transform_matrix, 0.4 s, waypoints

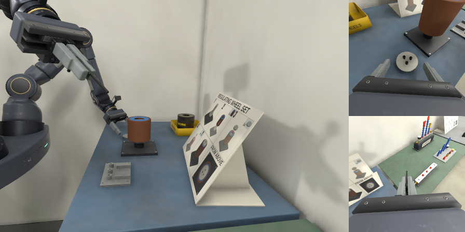R 439 -433 349, 62 -51 -59, -63 -77 0, 4. L 484 247 40, 59 -52 -62, -67 -74 -1, 92. Base. Camera 520 -819 363, 19 96 -23, 98 -19 4
right matrix: 0.458 -0.634 0.623 0.439 -0.371 -0.773 -0.514 -0.433 0.808 0.005 -0.590 0.349; gripper: 0.004
left matrix: 0.455 -0.670 0.587 0.484 -0.416 -0.743 -0.525 0.247 0.787 -0.005 -0.616 0.040; gripper: 0.092
base: 0.000 0.000 0.000

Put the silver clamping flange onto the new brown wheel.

right gripper: 0.000
left matrix: 0.455 -0.669 0.587 0.503 -0.415 -0.743 -0.525 0.229 0.788 -0.005 -0.616 0.019
